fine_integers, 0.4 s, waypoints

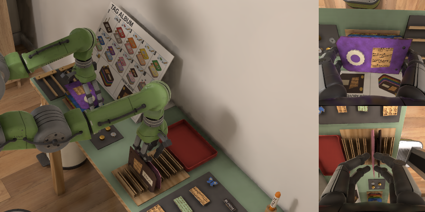R 531 -241 124, 0 0 -100, -100 -7 0, 7, tips 19 -12 146, 18 12 146, -18 12 146, -18 -12 146. L 491 158 68, 0 0 -100, -6 100 0, 126, tips 18 82 141, 18 -83 141, -18 -82 141, -18 82 142. Base. Camera -11 -1001 1239, 43 58 -70, 84 -53 8
53122,-24076,12395,22976,-21413,-8,742,1852,-1150,14632,1842,1191,14628,-1842,1193,14640,-1842,-1169,14609,49149,15819,6825,1005,-31381,33,12610,1833,8183,14121,1842,-8265,14096,-1842,-8228,14096,-1842,8207,14152,0,0,0

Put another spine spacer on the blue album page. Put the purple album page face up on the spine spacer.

53143,-24084,12389,22975,-21411,-14,698,1852,-1156,14630,1842,1120,14621,-1842,1202,14636,-1842,-1179,14605,49235,15852,6700,1077,-31562,402,12610,1833,8016,14202,1842,-7898,14273,-1842,-7727,14325,-1842,7703,14352,22,-18,-2
